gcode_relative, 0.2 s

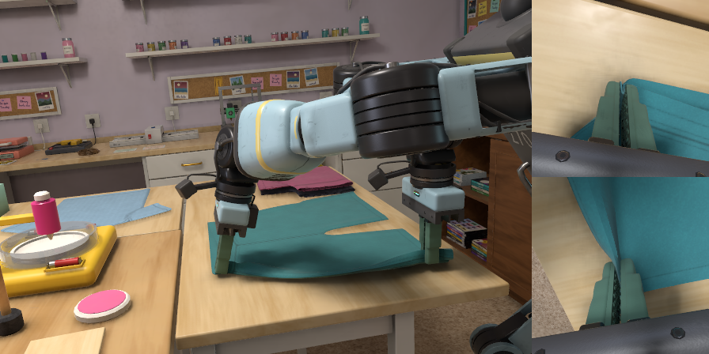R 323 119 787, 2 0 -100, 23 -97 1, 4. L 673 109 779, 25 7 -96, 25 -97 0, 5. Base. Camera 505 812 1099, 11 -97 -23, -99 -9 -9

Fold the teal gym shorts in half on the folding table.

T1 G91 G1 X0.0 Y-2.8 Z12.5 A0.0 B0.0 C0.0 S3.7
T2 G91 G1 X0.8 Y-0.3 Z4.3 A-0.3 B0.4 C-0.1 S4.6
